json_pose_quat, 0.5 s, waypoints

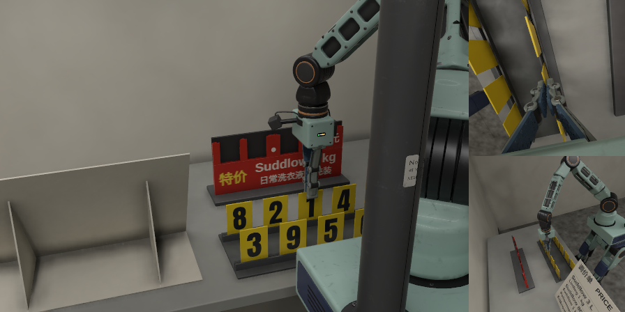R 473 -20 95, 0 0 -100, 100 0 0, 2. Base. Camera -470 394 634, 89 -22 -40, -26 -97 -4
{"arm": {"position": [0.473, -0.020, 0.095], "rotation": [0.001, 0.709, 0.706, -0.002], "gripper": 0.002}, "base": [0.000, 0.000, 0.000]}

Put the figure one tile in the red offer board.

{"arm": {"position": [0.505, 0.000, 0.239], "rotation": [0.001, 0.710, 0.705, -0.002], "gripper": 0.000}}
